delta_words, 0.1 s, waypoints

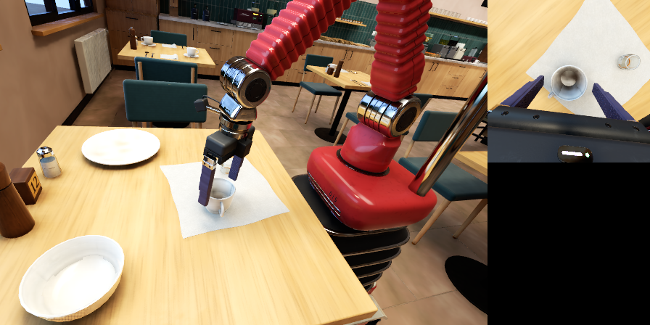R -4 387 470, -9 99 5, 51 0 86, 118. Camera 462, 8 54 84, 99 -15 0

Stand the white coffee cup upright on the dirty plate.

R left 5 down 41 away 3 tipaway 0
